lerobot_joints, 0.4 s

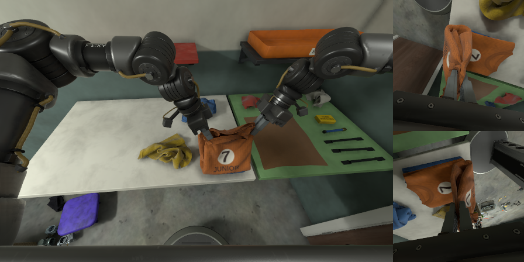R joints 114 45 -109 113 -60 32 70, 462 -205 1013, -15 42 -90, -99 -11 11, 6. L joints 105 14 -93 110 -59 12 110, 442 -44 1014, -5 -45 -89, 99 10 -11, 7. Torso joints 698. Base. Head 0 49. Camera 128 0 1391, 66 0 -75, 0 -100 0
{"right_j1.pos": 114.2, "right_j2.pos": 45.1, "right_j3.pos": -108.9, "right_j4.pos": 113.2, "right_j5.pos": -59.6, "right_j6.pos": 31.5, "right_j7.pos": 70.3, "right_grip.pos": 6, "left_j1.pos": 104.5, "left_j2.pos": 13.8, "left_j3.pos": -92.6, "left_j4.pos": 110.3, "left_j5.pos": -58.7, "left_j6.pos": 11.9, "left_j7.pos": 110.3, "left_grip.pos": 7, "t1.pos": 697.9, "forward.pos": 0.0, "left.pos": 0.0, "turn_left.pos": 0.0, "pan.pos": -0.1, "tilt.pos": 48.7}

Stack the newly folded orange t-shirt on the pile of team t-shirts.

{"right_j1.pos": 111.0, "right_j2.pos": 38.6, "right_j3.pos": -111.8, "right_j4.pos": 99.8, "right_j5.pos": -60.5, "right_j6.pos": 36.3, "right_j7.pos": 63.2, "right_grip.pos": 5, "left_j1.pos": 102.5, "left_j2.pos": 13.2, "left_j3.pos": -96.5, "left_j4.pos": 99.0, "left_j5.pos": -56.8, "left_j6.pos": 18.0, "left_j7.pos": 101.5, "left_grip.pos": 6, "t1.pos": 698.3, "forward.pos": 0.0, "left.pos": 0.0, "turn_left.pos": 0.0, "pan.pos": -0.1, "tilt.pos": 48.7}
